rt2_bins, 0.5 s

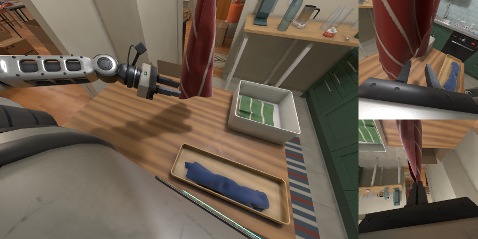R 454 155 1373, 61 28 -74, -43 91 0, 2. L 383 200 1067, 50 -77 -39, -84 -54 0, 36. Base. Head 29 54. Camera 104 35 1339, 51 28 -81, 48 -88 0

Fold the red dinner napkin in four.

0 128 128 128 128 128 128 255 122 116 116 128 128 128 149 128 128 128 128 128
